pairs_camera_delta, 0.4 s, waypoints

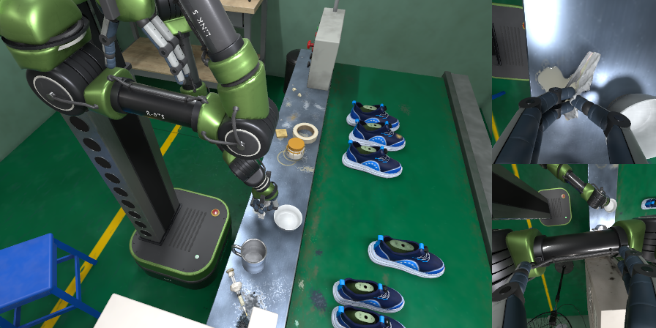R -182 -176 517, 1 64 77, 96 21 -19, 126, tips 0 -75 146, 12 74 147, -12 74 147. L 66 166 1055, 2 65 76, 96 21 -20, 0, tips 0 5 142, 12 -7 144, -12 -6 144. Camera 1680, -1 -64 -77

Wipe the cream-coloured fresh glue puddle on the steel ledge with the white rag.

R: position x=+0 y=+0 z=+0 | L: position x=-14 y=+1 z=+3 rotation rx=+0.1 ry=-0.1 rz=+0.1 thumb thumb_x=+0 thumb_y=-13 thumb_z=-6 index index_x=+0 index_y=+11 index_z=-5 middle middle_x=+0 middle_y=+12 middle_z=-5
